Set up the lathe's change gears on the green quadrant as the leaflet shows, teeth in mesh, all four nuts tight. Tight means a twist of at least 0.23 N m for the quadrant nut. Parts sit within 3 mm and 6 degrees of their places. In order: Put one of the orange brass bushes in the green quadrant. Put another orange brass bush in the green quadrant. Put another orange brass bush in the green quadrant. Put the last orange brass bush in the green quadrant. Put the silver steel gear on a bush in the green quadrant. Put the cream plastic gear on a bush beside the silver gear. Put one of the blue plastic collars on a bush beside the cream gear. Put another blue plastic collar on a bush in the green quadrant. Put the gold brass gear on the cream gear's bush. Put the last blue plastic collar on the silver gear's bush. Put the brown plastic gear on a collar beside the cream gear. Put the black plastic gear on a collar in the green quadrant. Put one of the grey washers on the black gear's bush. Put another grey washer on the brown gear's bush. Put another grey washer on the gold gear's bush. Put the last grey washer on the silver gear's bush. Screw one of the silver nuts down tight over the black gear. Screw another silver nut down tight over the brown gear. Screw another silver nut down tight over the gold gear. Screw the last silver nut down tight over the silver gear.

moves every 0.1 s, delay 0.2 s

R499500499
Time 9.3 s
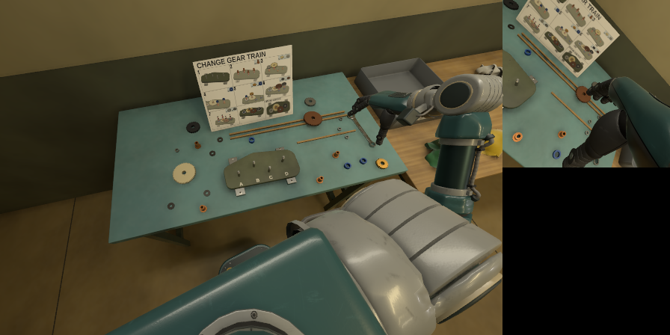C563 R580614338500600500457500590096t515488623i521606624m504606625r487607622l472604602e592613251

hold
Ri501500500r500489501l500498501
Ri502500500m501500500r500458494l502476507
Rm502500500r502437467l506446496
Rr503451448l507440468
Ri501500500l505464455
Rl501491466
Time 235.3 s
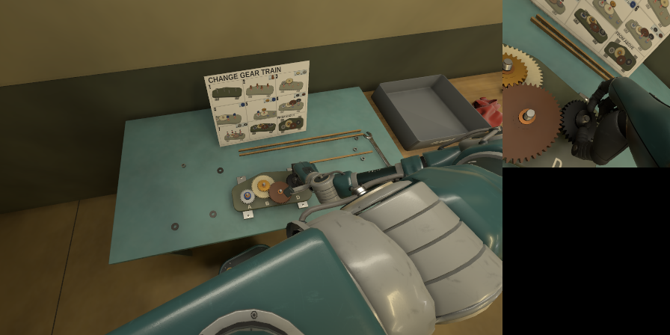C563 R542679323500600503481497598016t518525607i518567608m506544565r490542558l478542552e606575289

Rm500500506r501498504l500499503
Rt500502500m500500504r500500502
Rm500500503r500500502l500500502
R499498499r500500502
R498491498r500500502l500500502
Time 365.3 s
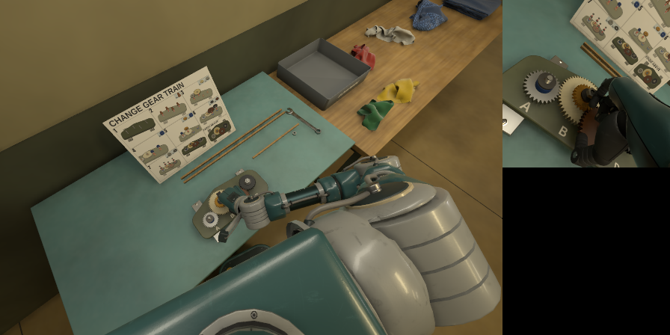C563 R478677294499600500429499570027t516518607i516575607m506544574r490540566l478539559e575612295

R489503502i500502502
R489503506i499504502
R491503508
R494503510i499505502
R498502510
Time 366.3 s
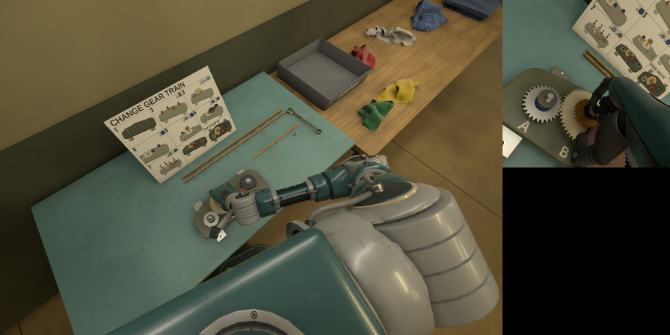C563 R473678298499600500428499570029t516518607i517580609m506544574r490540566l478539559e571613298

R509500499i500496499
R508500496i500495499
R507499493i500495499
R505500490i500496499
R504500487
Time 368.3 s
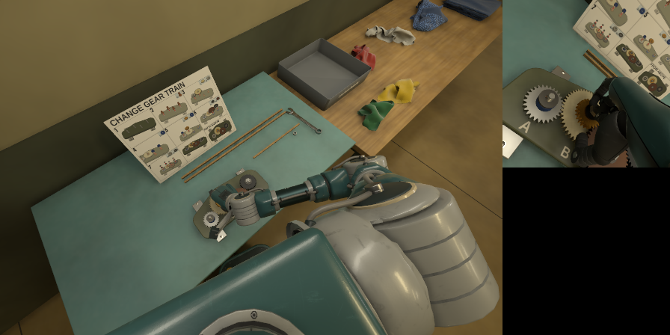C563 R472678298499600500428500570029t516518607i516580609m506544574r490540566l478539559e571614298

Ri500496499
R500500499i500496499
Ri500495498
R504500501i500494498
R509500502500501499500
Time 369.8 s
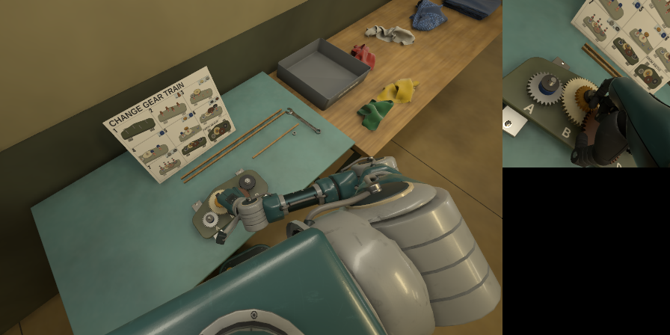C563 R477677294499600500429499571025t516518607i517572606m506544574r490540566l478539559e574612296

R487504510i499504502
R490503513i498505502
R498501513i498505502
R507500511
R512500508i499502500
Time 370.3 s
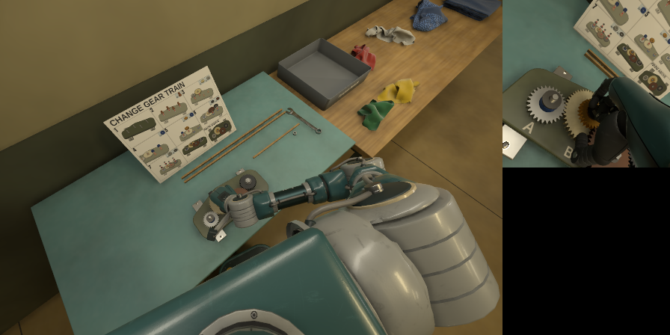C563 R471678296500600500429500570027t516518607i516576608m506544574r490540566l478539559e569615297

R512500505
R511501501i500497499
R510501497i500496499
R509500492i500495499
R508500487i500496499e507497497
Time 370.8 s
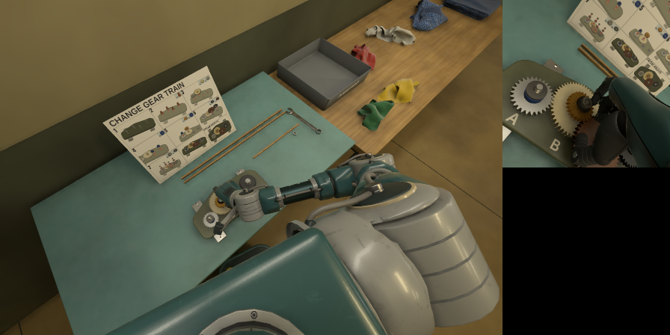C563 R476678299500600500429500571029t516518607i515580608m506544574r490540566l478539559e573612297

R505500485e504499497
R500499485i500497499
R493500487
R487501489
R484502497
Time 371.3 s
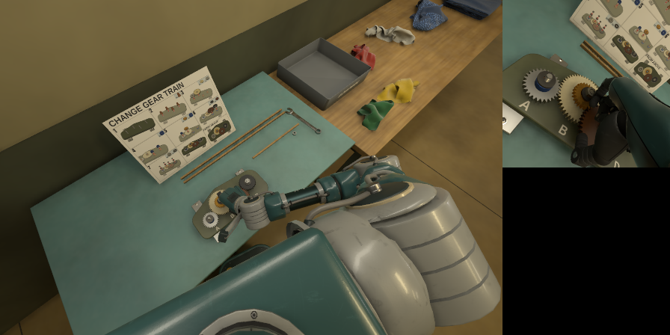C563 R479678294500600500430500571027t516518607i516575607m506544574r490540566l478539559e575611295

R484502505i499502502
R486502511i499503502
R490501514
R498501513i499504502
R507500511
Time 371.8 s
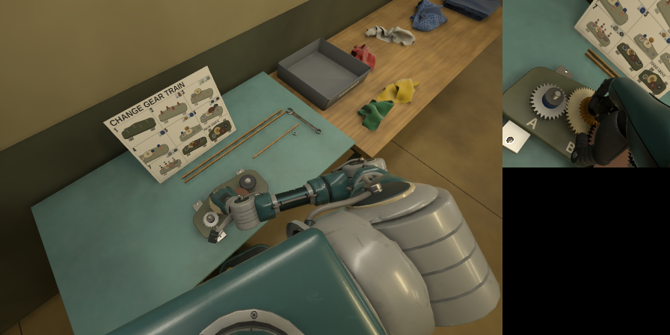C563 R472678295500600500429500570026t516518607i516574607m506544574r490540566l478539559e570615296

R512500509i499503501
R514501508501501499500i498500499
R513501502i499497499
R510500497i500495499
R508500492i500495499e508495500
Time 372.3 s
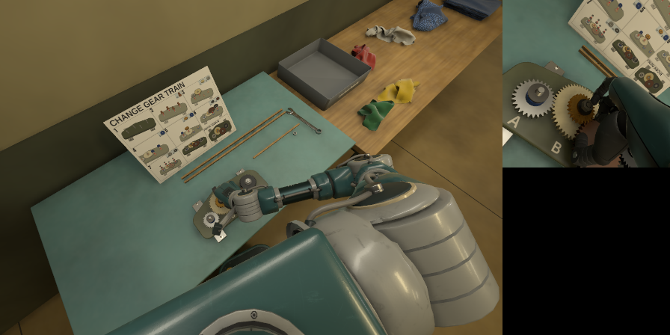C563 R475678299500600500429500570030t516518607i515581609m506544574r490540566l478539559e573612297

R507500489i500496499
R503500487i500498499
R499500485
R493500487i499499499
R488501492
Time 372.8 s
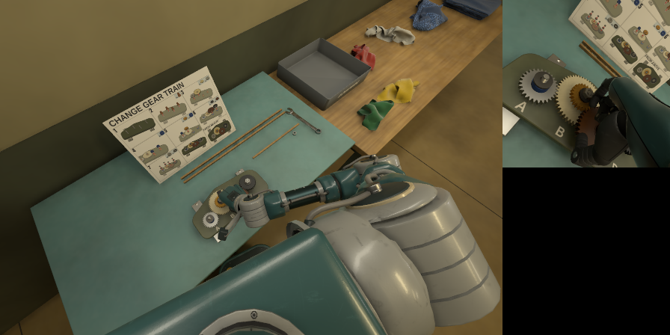C563 R479678296500600500429500571027t516518607i516575607m506544574r490540566l478539559e575611296

R485502499
R485502505i499501501
R487502510i499503502
R490502514i498504502
R497501514i498504502
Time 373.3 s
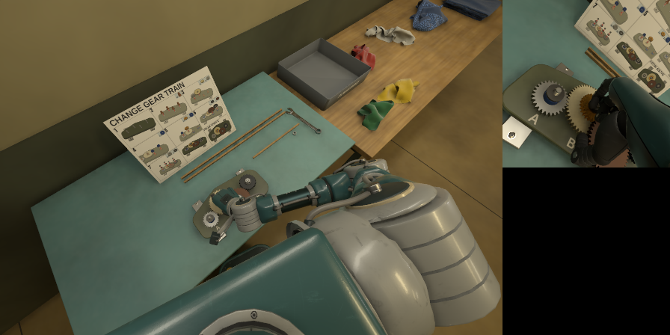C563 R473678294500600500429500570026t516518607i517573606m506544574r490540566l478539559e571615296

R505500510i499503501
R508500507
hold
hold
R501500499i500497499
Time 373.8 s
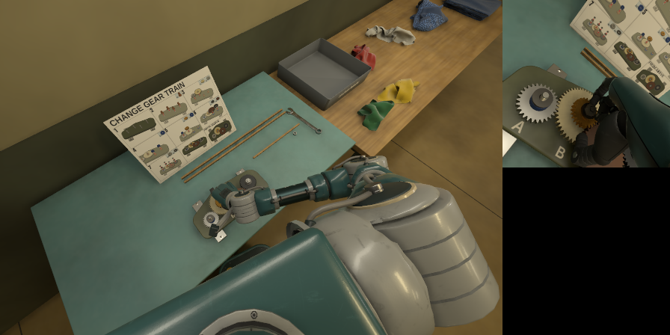C563 R473678299500600500429500570029t516518607i516580608m506544574r490540566l478539559e571614297

hold
R505501500i500496499
R509501502i500496499
R512501501500500500500i500495499e510491503
R511501497i500494499
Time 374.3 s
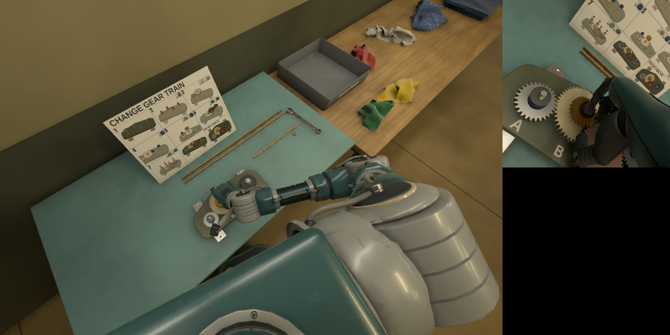C563 R474678299500600500429500570029t516518607i516580608m506544574r490540566l478539559e571614297

R510501492
R509500487
R504500484
R499500485
R492501487
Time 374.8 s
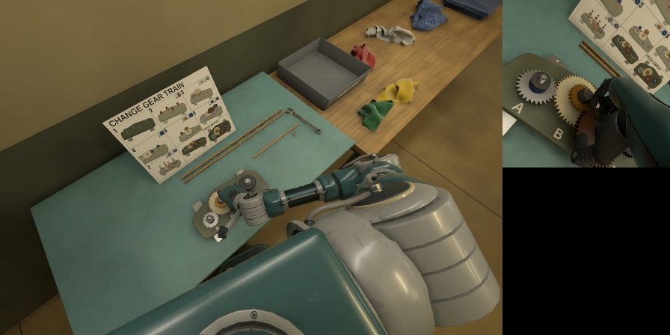C563 R479678297500600500429500571026t516518607i516574607m506544574r490540566l478539559e575611296

R488502492i499500500
R485502497
R485502505i499503501
R487502511
R490501514i499504502
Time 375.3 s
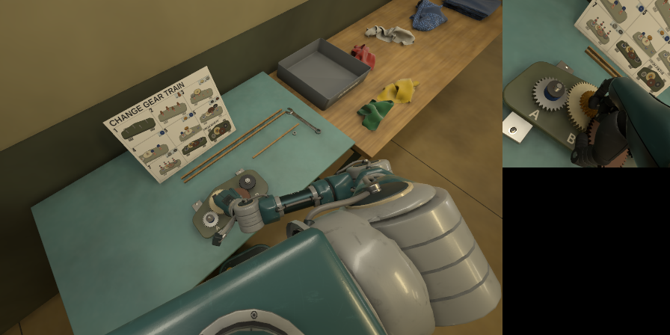C563 R474678293500600500429500570025t516518607i517573606m506544574r490540566l478539559e572614295

R499500514i498504502
R507500511i499504501
R513500509
R513500506e511490504
R512500502i499497500e510491503
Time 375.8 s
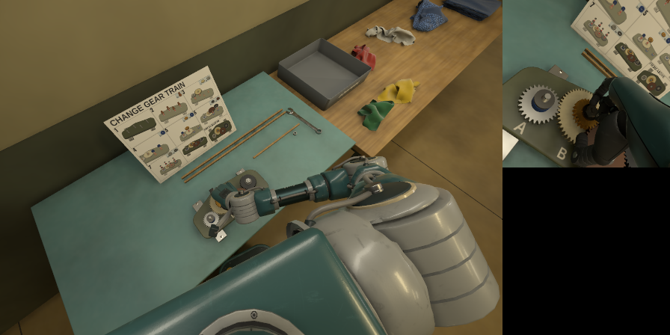C563 R473678299500600500429500570029t516518607i516579608m506544574r490540566l478539559e571614297

R510500497
R508500492i500497499
R507500488i500497499
R504501485
R500500485
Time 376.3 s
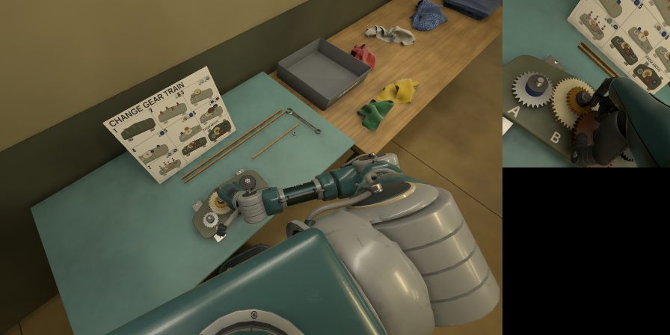C563 R478678298500600500429500570028t516518607i516577608m506544574r490540566l478539559e575611297

R493501487
R488501492
R484502498i499501500
R484502505i499502501
R486501511i499503501
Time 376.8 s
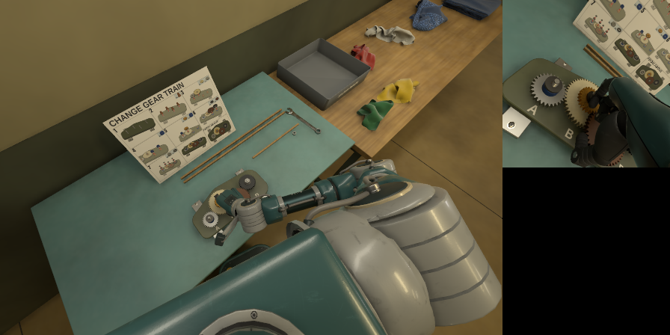C563 R476678293500600500429499570026t516518607i516574607m506544574r490540566l478539559e574614295

R490501513
R498501513i499504501e499495509
R507500512
R513500510i498503501
R515501508
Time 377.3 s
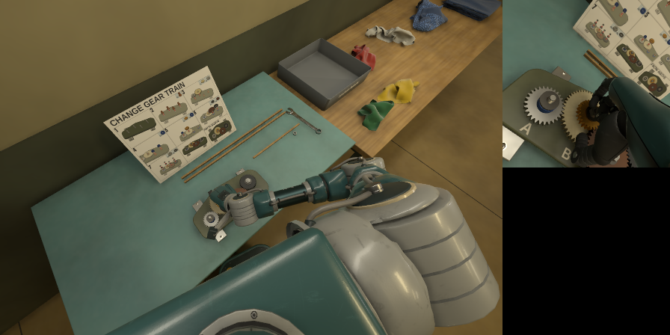C563 R471678297500600500429500570027t516518607i517575607m506544574r490540566l478539559e570615297

R513501502i499497500
R509500497i500496500
R507500492
R506500488i499497500
R504500486i499498499
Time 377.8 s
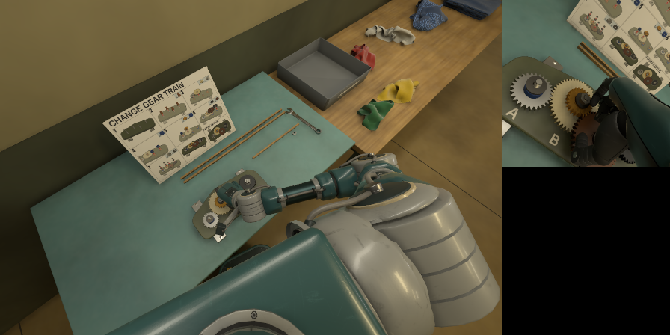C563 R477678299500600500429500570028t516518607i516578608m506544574r490540566l478539559e574611297

R499500485
R492501487
R486501491i499500500
R482502497
R483502505
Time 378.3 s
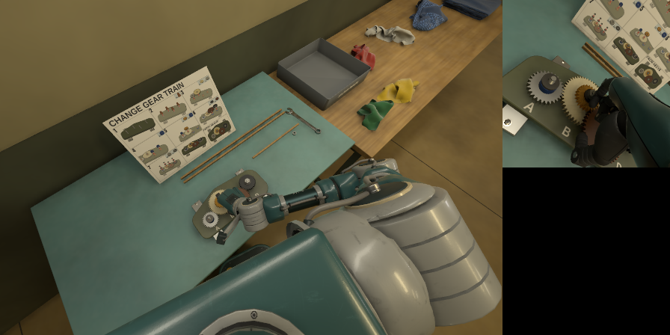C563 R477678293500600500429499571027t516518607i516575607m506544574r490540566l478539559e575613295

R486501512e489500509
R490500515i499502501e492497510
R499500514e500495508
R507500509e508493504
R507500503
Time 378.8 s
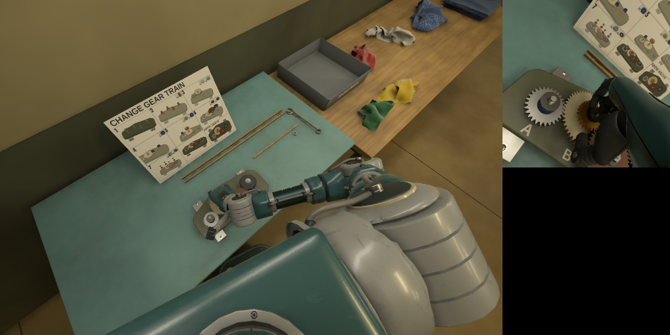C563 R471678297500600500429500570027t516518607i516575607m506544574r490540566l478539559e569615297

hold
hold
R497498503t500501500i500501500
R494496508500499500500t501505500
R492495508500493500500
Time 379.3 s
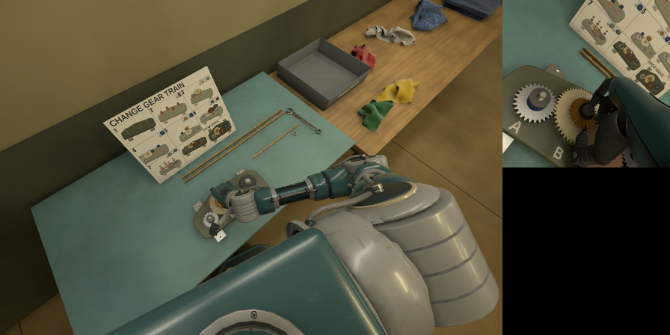C563 R473678299500600500429500570028t516518607i516578608m506544574r490540566l478539559e570614298

R492496503500486500500
R495498501501482500500
R498499500501481500500
R500499499500482500500t499497500i500499500
R500499499499482500500t499499499i500497499r500500499
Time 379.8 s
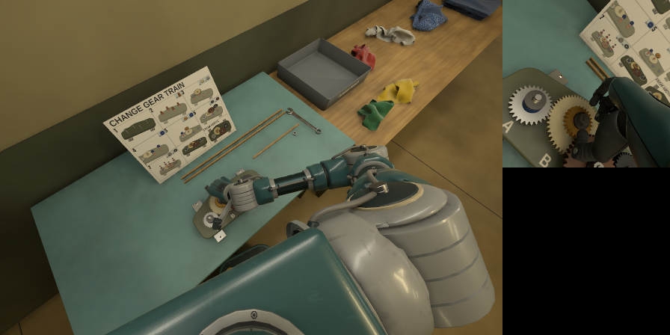C563 R470677302501600501416500555024t517523607i516579608m506544574r490540566l478539559e570610302

R499499498499482500500t499499500r499500500e501482517
R498500498500482500500t501502500i501493500r500500501
R499500499500482500500i501490500r500500501
R500500499500481500500i501495500
R500499499500481500500t500501500i501495500
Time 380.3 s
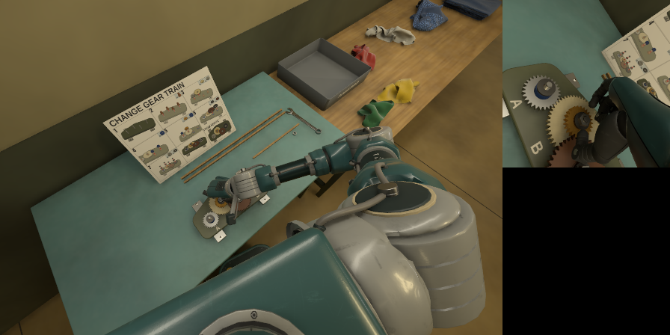C563 R469677302501600500404500528023t516521606i516575607m506544574r490540566l478539559e570602310

R499500499500482500500
R499501499499482500500t500503500i500498500
R499504499499483500500t500504500e484478521
R499504499500489500500t500501500i500498500r500500499e488485514
R500504499t500502499i500496499m500500499r500500498l500500499e495495505
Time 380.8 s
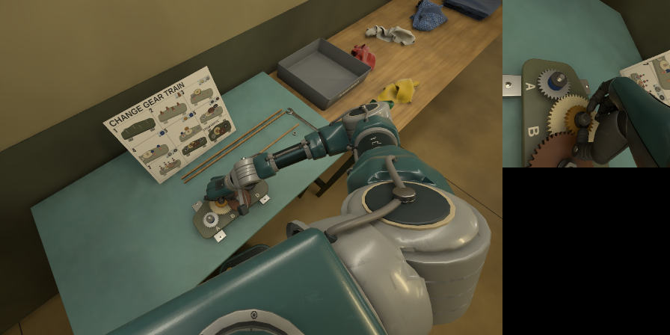C563 R469677302500600500400500491015t517525607i518566608m506544574r490540566l478539559e566593319

Rt500500499i500499500m500500501r500500499l500500501e499499501
R500501498t501501500i500502500r500500501
Rt500501501r500500501
hold
Rt500502500i500498501
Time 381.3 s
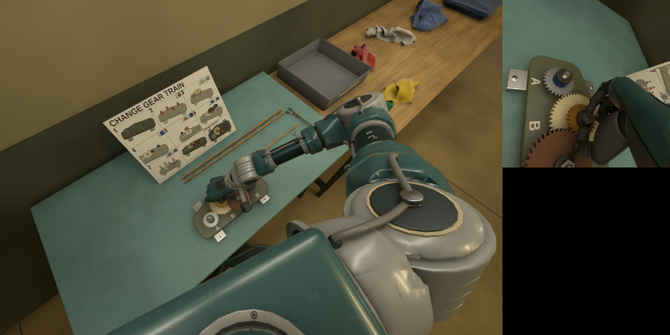C563 R470678302500600500401500485012t517527606i518565607m507544574r490540566l478539560e562590322

R498500499500502500500t500505500i500496501
R498500499500504500500i500495500
R499500499i500495500
Rt500498499i500495500
Ri500499500
R499501499500501500500t501510494i502490494m500500498r500500498l501500498
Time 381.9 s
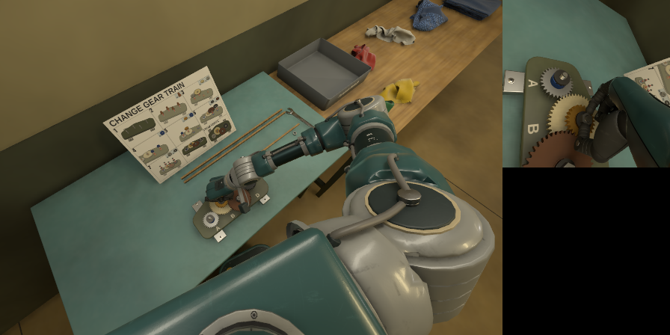C563 R469678302500600500401500488006t517531607i518562608m507544575r490540566l478539560e563591322

R500501498500508500500t503523488i505481486m500500497r500500497
R500500497500515500500t504529483i506476481m500500497r500500497l501500497
R500499497500518500500t504528482m500500497r500500497
R500500497500519500500t505529480i506473479m500500497r500500497l501500497
R500500498501520500500m500500497r500500497
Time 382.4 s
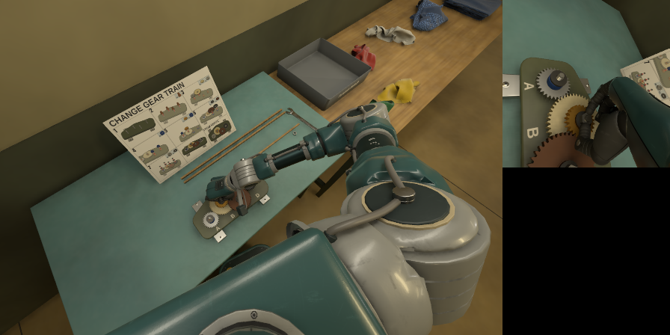C563 R469678302500600500400500499005t516532606i518560607m507544572r490540563l479539558e565595318

R500500498501520500500m500500497r500500497l500500498
R500500498500520500500i506472478m500500497r500501497l500500498
R499500498500519500500
R500500498500520500500t508528479m500500497r500501498l500501498
R500500498500520500500e499514485
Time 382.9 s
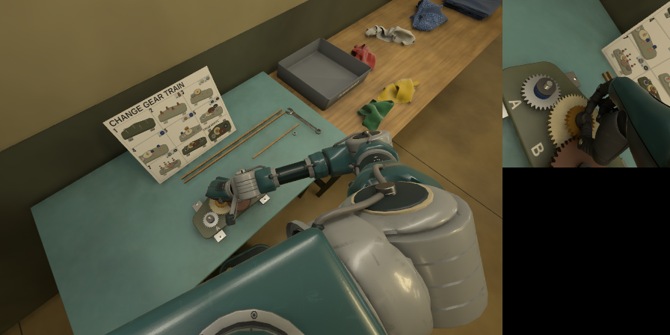C563 R469678302500600500404500529004t514534606i519560608m507544567r490540560l479539554e570605308

R500500498500520500500
R500500498500520499500m500501498r499501499l500501499
R500500498500520499500
R500501498500519500500
R500501498500515500500r500502499l500501499
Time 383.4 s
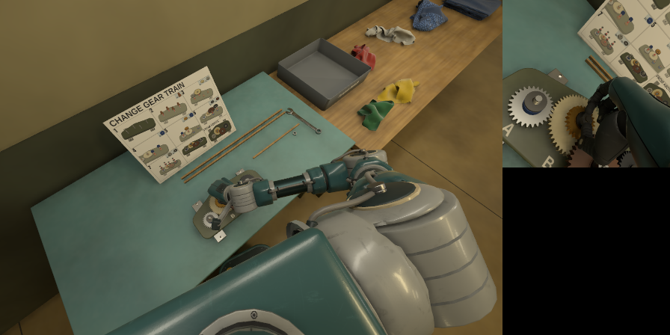C563 R469678302500600500422500563004t514534607i519561608m507544564r490541557l478540552e569613300

R500501498500510499500
R500501499500507499500
R500501499500507499500
R500501499500508500500
R500501499500508500500
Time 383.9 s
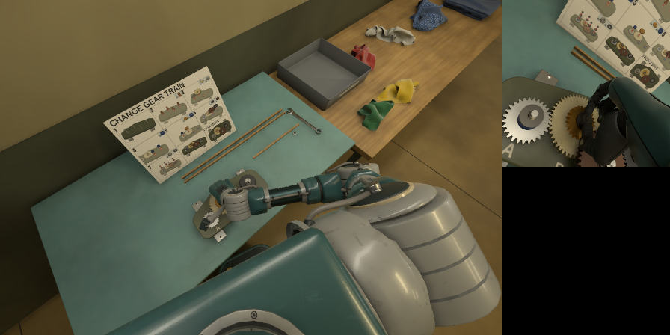C563 R469678302500600500438500579004t513534607i519561608m507545562r490543556l478542551e567618294

R500501499500507500500t511528478e496504498
R500501499500507499500
R500501499500507499500
R500500499500498500500
hold
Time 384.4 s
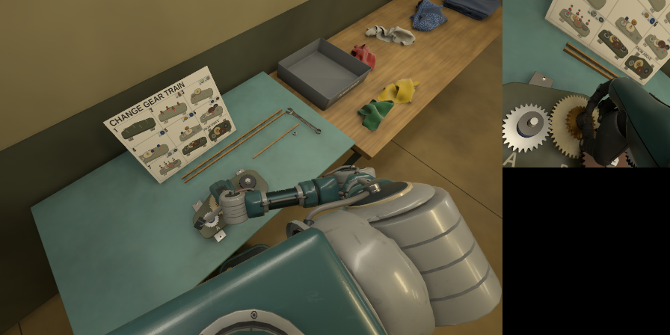C563 R469678302500600500448500585004t512534607i519561609m507545562r490543556l478542551e565620293

hold
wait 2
Rt508520488i503479487
Rt502505498i500494498
Rt500499500i500501500
Rt500498500i500502500
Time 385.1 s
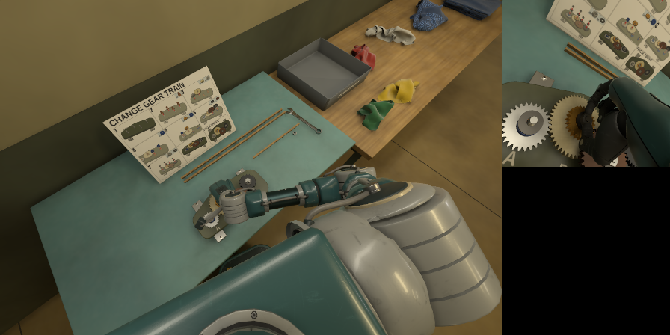C563 R469678302500600500446500584004t513534607i519561609m507545562r490543556l478542551e565619293

R500500498500501500500t500498500i500503500
Rt500497500i500503500
Rt501494500i499506499m500499503r500499502l500499501
Rt503496500m500499507r500496504l501497503
Ri499502499m500498507r500499505l500499504
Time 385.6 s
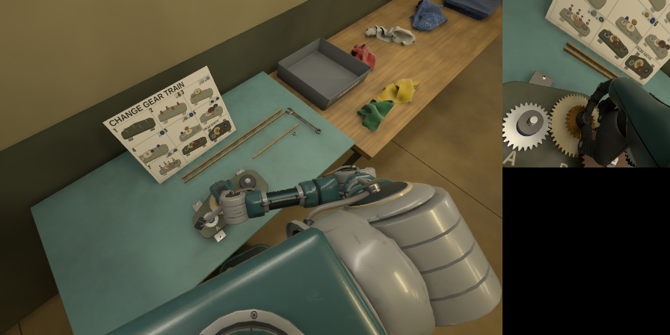C563 R470678302500600499447500585008t513531607i519564609m507545562r490543556l478542551e565620293

Rt503500500m500500506r500499503l501499503
Rm500500505r500501504l501499505
R499499499
R500496500r500501503l500500504
R502490502r500500502
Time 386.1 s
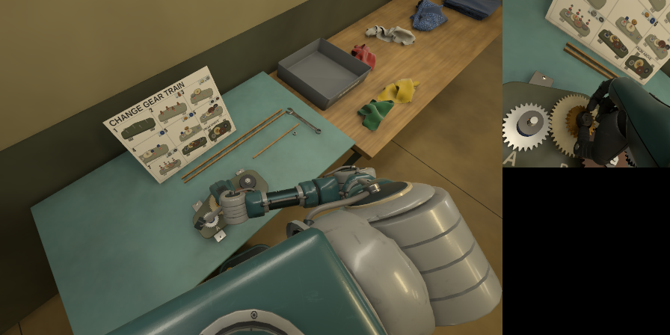C563 R470678302500600499447500585013t516527607i518568608m507543572r490541561l479539556e565620293

R507486507500501500500
R518487518500504500500r500499501
R528490528500507500500r500499501
R536495534500511500500e528477507
R538498536500514500500e526478506
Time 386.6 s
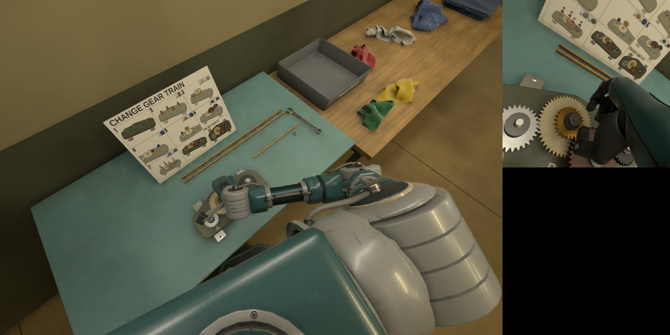C563 R473673306500600499449500586013t517527607i518568608m507543574r490541565l478539560e569617294

R537500537501516500500e522481503
R535500537501518500500e518484501
R534501535500519499500
R534502534500519499500
R532503533500518500500
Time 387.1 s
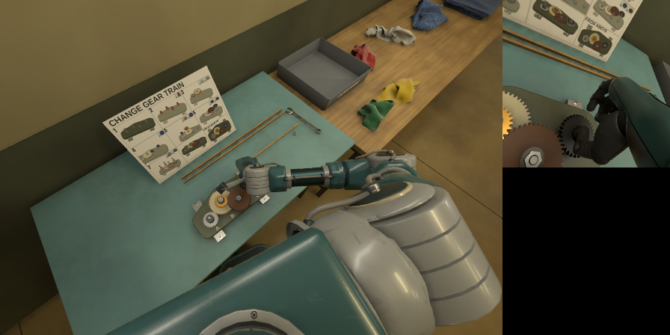C563 R492672325499600500472500596013t517527607i518568608m507543574r490540566l478539560e581607296

R532504533501519500500
R532506532501519499500
R532506531500519499500e503494503
R531505530500519500500e502494504
R531505531501519500500e501496504
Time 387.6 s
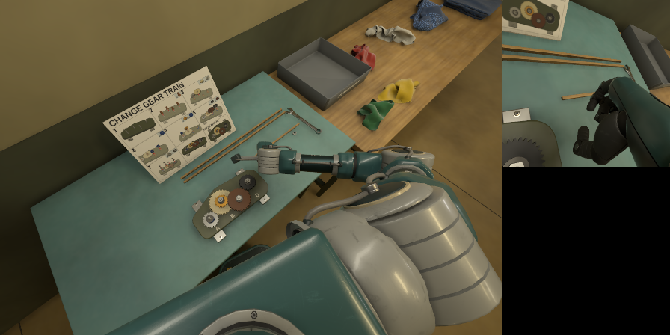C563 R509674343499600500506500600013t517527607i518568608m507543574r490540566l478539560e585603296

R533506531501518499500
R534505533500518499500
R534506534500519500500
R534507535501519500500
R536508536501518500500
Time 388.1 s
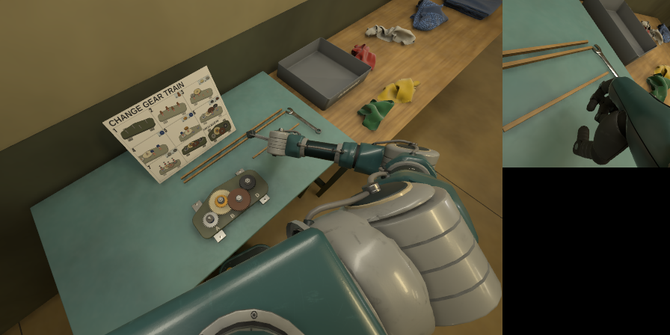C563 R526678360500600500539500592013t517527607i518568608m507543574r490540566l478539560e585601298

R537509537500517500500
R536510536500515499500e485502512
R531514531500512499500e483503512
R521519520501507499500
R510520509501504500500
